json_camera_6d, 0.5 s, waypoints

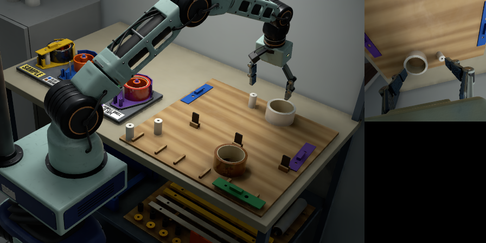R 281 -106 1656, 5 71 70, -79 -40 46, 116. Base. Camera 954, 7 -82 -57
{"arm": {"position": [0.281, -0.106, 1.656], "rotation": [-0.607, 0.579, -0.544, -0.794, -0.400, 0.459], "gripper": 0.116}, "base": [0.000, 0.000, 0.000]}

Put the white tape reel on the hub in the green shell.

{"arm": {"position": [0.324, -0.080, 1.665], "rotation": [-0.612, 0.577, -0.541, -0.789, -0.396, 0.470], "gripper": 0.112}, "base": [0.000, 0.000, 0.000]}
